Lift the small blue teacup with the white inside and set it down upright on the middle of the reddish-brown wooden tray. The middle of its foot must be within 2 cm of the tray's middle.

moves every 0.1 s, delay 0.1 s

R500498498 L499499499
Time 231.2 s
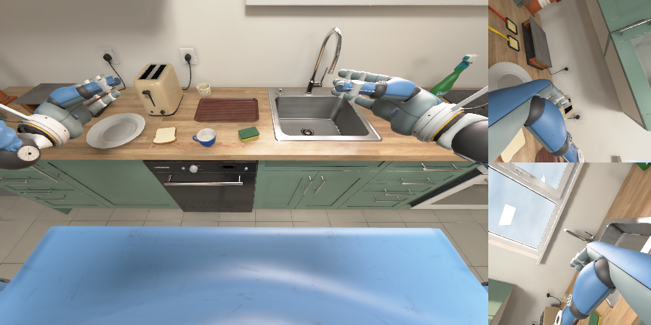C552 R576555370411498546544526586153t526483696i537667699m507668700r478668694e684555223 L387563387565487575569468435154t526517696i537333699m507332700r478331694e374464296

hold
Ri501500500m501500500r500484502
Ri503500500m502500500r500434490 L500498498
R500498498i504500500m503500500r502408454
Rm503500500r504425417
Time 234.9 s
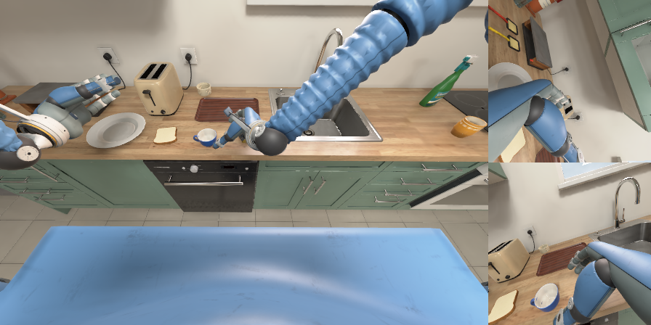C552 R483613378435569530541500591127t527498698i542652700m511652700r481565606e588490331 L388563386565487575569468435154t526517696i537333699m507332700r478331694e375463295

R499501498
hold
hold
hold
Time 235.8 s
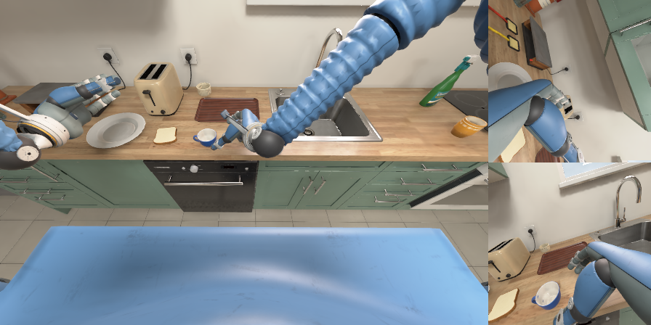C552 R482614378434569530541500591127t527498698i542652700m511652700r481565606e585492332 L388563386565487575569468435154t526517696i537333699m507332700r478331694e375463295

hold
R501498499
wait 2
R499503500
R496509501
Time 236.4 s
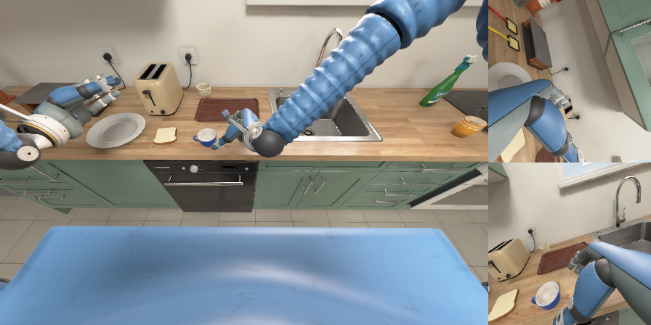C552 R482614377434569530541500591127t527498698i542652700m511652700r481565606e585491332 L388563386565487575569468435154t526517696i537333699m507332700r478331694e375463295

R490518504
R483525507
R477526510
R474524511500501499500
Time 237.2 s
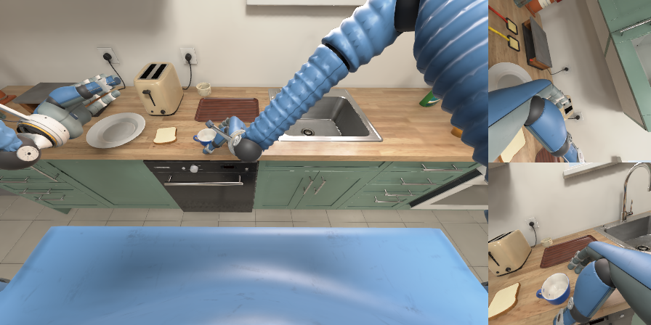C552 R470627384435570530541500591127t527498698i542652700m511652700r481565606e572503337 L388563386565487575569468435154t526517696i537333699m507332700r478331694e375463295

R481501508
R482500507
R488499504
R494498502
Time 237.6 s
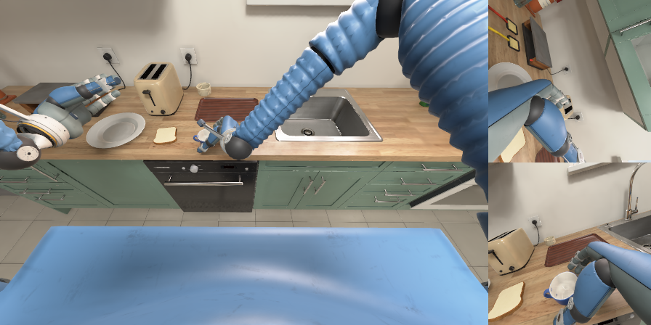C552 R463628387435570529541500591127t527498698i542652700m511652700r481565606e567506337 L388563386565488575569468435154t526517696i537333699m507332700r478331694e375463295

hold
hold
hold
Rm500498500
R501498499t500508500i500491500m500490500
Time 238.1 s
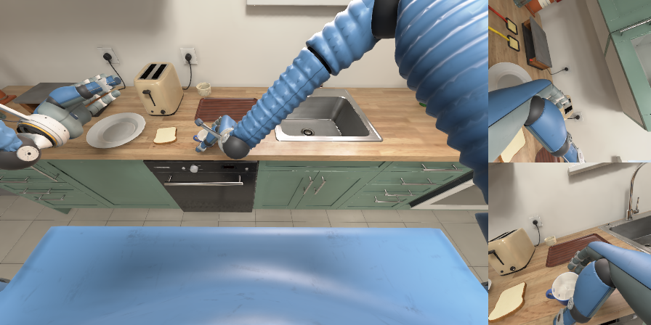C552 R462628387435570529541500591127t527498698i542652700m511652700r481565606e565506337 L388563386565487575569468435154t526517696i537333699m507332700r478331694e375463295

Rt500510500i500490500m500488500
Rt500510500i500490500m500488500
Rt500509500i500490500m500488500
Rt500509500i500490500m500488500
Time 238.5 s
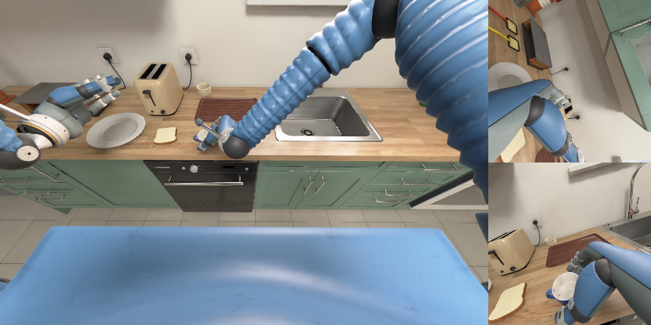C552 R462628387435570529541500591104t527509698i541640700m511638700r481565606e565506337 L388563386565487575569468435154t526517696i537333699m507332700r478331694e375463295

Rt500509500i500490500m500488500
Rt500509500i500489500m500488500
Rt500509500i500489500m500488500
Rt500509500i500488500m500488500
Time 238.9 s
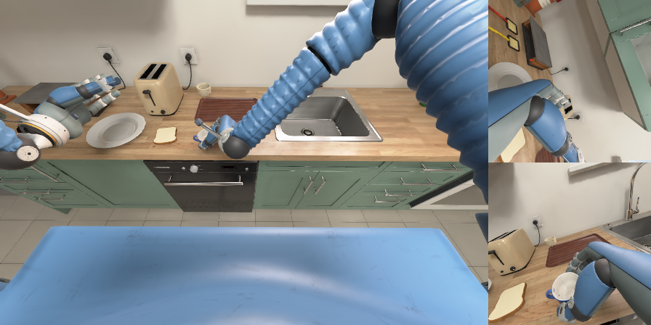C552 R462628387435570529541500591078t527520698i541626700m511622700r481565606e565506337 L388563386565487575569468435154t526517696i537333699m507332700r478331694e375463295

Rt500501499i500499499m500499499
Rt500508499i500499499m500499498r500500496
Rt500516499i499497499m500497498r500500495
R501493499t501515499i499494500m500494499r500500495
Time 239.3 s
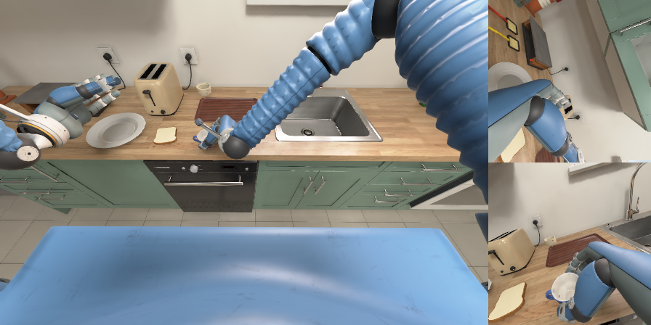C552 R462628387435570529541500591076t527520698i542624700m511621699r481565604e565506337 L388563386565487575569468435154t526517696i537333699m507332700r478331694e375463295

R501487499t501516498i499491499m500491498r500500495
R502477501i500490499m500490498r500501495
R503469503r500501496
R503468506t501516499r500501496
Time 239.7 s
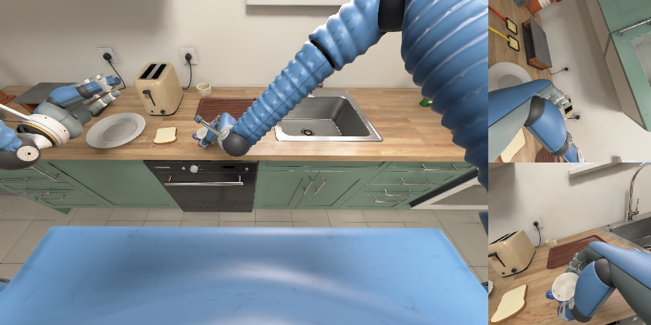C552 R462625387435570530541500591075t526521698i542624700m511620699r481565598e566503336 L388563386565487575569468435154t526517696i537333699m507332700r478331694e375463295

R503472508i499492499r500501496
R503482506m500492498r500501496
hold
Rr500502497
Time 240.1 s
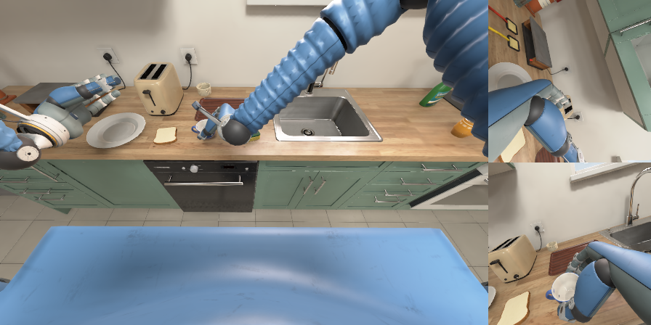C552 R463616390435570529541500591075t526520698i542623700m511620699r481567592e568496334 L388563386565487575569468435154t526517696i537333699m507332700r478331694e375463295

hold
hold
R503497505
R505496513500502500500
R509494527500503500500
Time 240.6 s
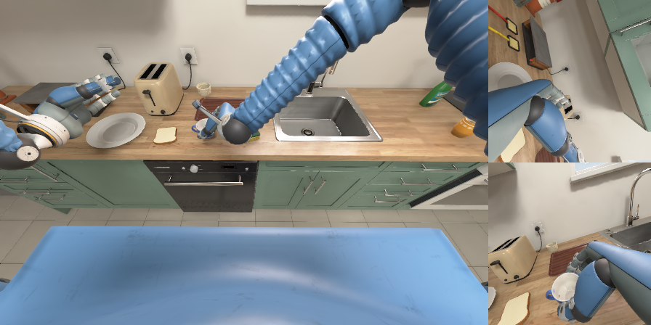C552 R463616390435570529541500591075t526520698i542623700m511620699r481569590e569495334 L388563386565487575569468435154t526517696i537333699m507332700r478331694e375463295

R512493538500504500500
R516493549500505501500
R518493555500506501500e504510504
R520495559501507500500e501513505
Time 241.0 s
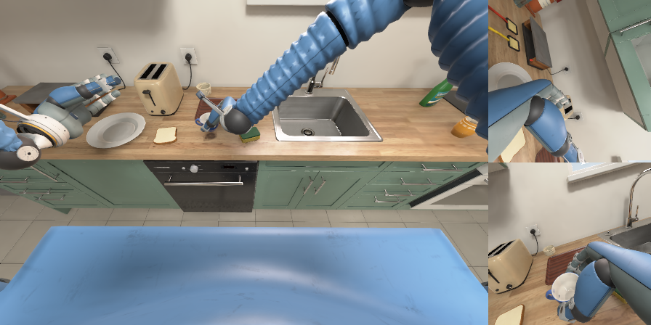C552 R466614402436570532545500589075t526520698i542623700m511620699r481569590e571495334 L388563386565488575569468435154t526517696i537333699m507332700r478331694e375463295

R520496561501508500500e496515505
R520499561501508500500t502517499e492518506
R519501561501508500500e489522507
R519505560502508500500
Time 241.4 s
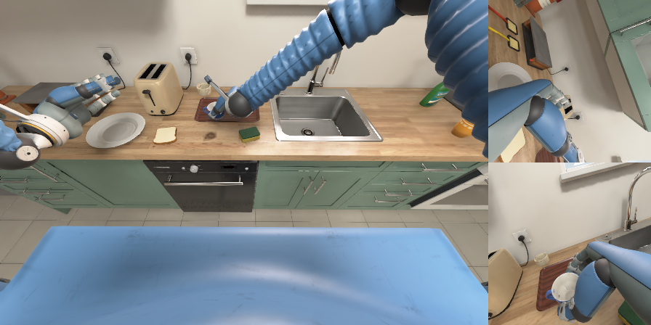C552 R472614423439570536551501586075t526520698i542623700m511620699r481569590e571498335 L388563386565488575569468435154t526517696i537333699m507332700r478331694e375463294

R520508560502508500500
R518514555502507500500
R516519547502506500500
R512522533
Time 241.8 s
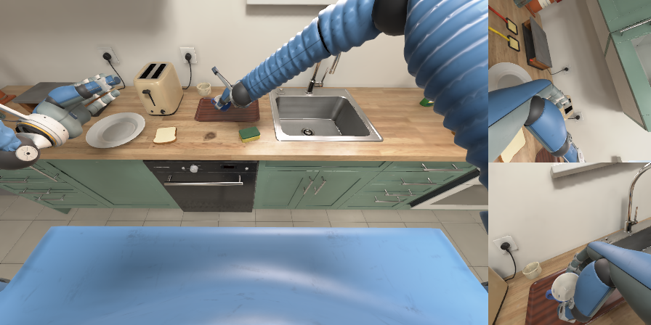C552 R478617444441570540558501582075t527520698i542623700m511620699r481569590e569506337 L388563386565488575569468435154t526517696i537333699m507332700r478331694e375463294

R509521520
R505517509 L501498498
R503513502
R501507499
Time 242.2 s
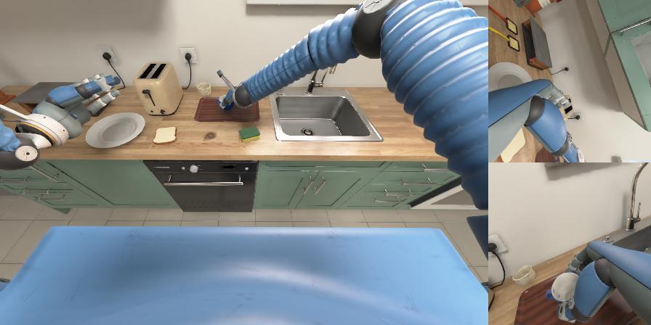C553 R481625454442570542560501580075t527520698i542623700m511620699r481569590e566515339 L388563386565488575569468435154t526517696i537333699m507332700r478331694e375463294

R501503498
hold
hold
Rt501508499i500496499m500496499
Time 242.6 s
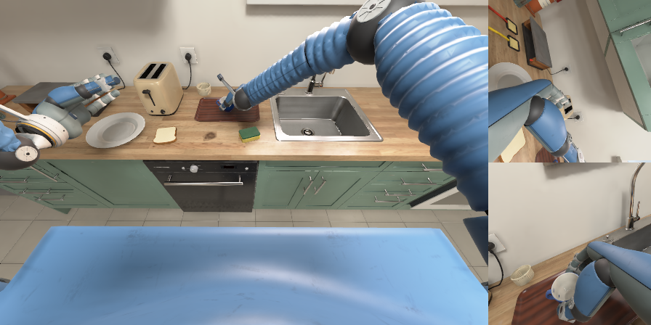C552 R481627455443570543561500580075t527520698i542623700m511620699r481569590e565517339 L388563386565487575569468435154t526517696i537333699m507332700r478331694e375463294

R501499499t499500500i500500501m500500501
Rt500499500i500502500m500502500
Rt500498500i500503500m500503500
Rt500497500i500504500m500504500
R502497498t500493500i500508500m500511500r500498504
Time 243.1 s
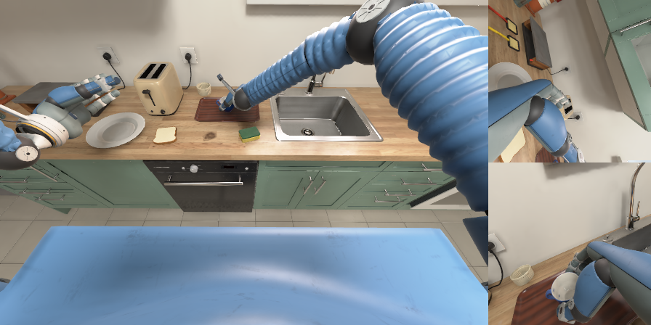C552 R481627455443570543561500580080t527518698i542626700m511622700r481569590e565517339 L388563386565487575569468435154t526517696i537333699m507332700r478331694e375463294

R505494496t499487500i500515500m500519500r500497509
R508490494t499481500i500521500m500524500r500496510
R512484491i500517500m500518500r500499509
R516477487t500494500r500500507
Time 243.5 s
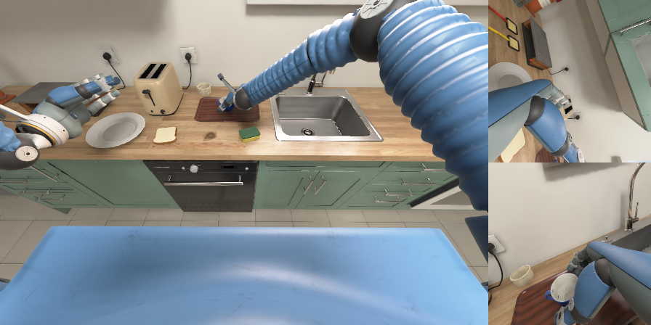C553 R482626454443570544561500579112t526504698i542643700m511642700r481565598e566516339 L388563386565487575569468435154t526517696i537333699m507332700r478331694e375463294

R521469483499500500500r500500505
R526460481
R528454479
R528451480e527460486
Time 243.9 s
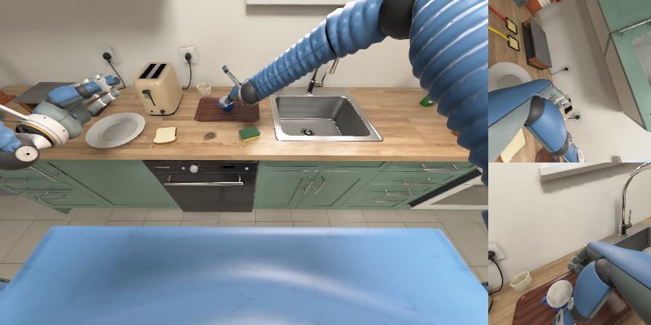C553 R489615449443569545561499579127t526498698i542651700m511651700r482564606e573506337 L388563386565487575569468435154t526517696i537333699m507332700r478331694e375463294

R523454482e523465486
R519460485
R513469489
R509478493
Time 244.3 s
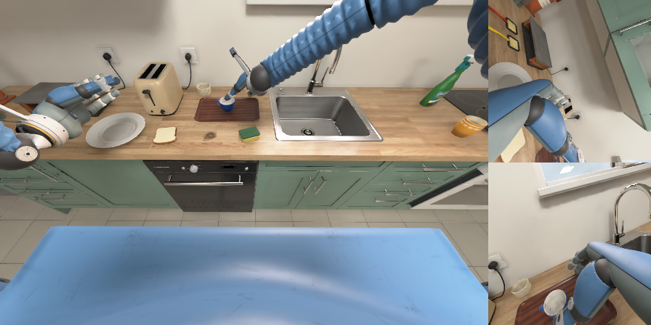C552 R496600443443569544561500579127t526498698i542651700m511651700r482564606e583492332 L388563386565487575569468435154t526517696i537333699m507332700r478331694e375463294

R505487496
R503494497
hold
hold
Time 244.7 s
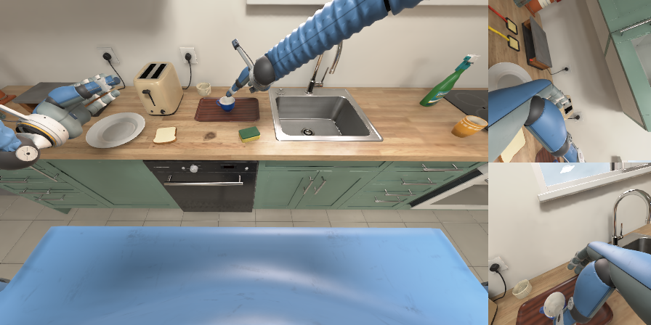C552 R498596442443570543561500579127t526498698i542651700m511651700r482564606e585487329 L388563386565487575569468435154t526517696i537333699m507332700r478331694e375463294

hold
hold
hold
hold
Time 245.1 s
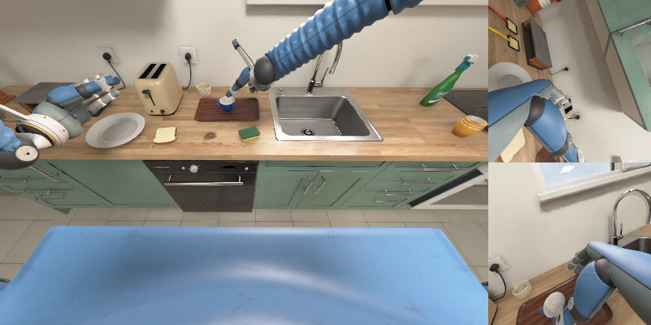C552 R498596442443570543561500579127t526498698i542651700m511651700r482564606e585487329 L388563386565487575569468435154t526517696i537333699m507332700r478331694e375463294

hold
hold
hold
hold
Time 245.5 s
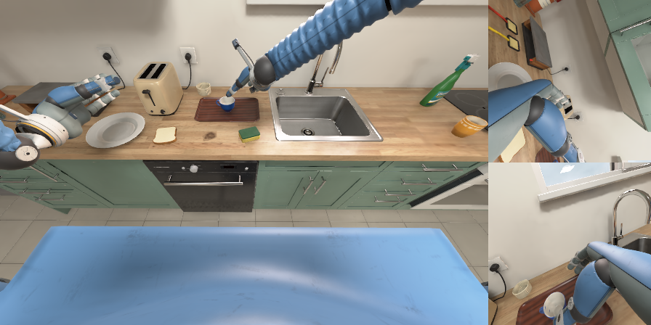C552 R498596442443570543561500579127t526498698i542651700m511651700r482564606e585487329 L388563386565487575569468435154t526517696i537333699m507332700r478331694e375463294

done
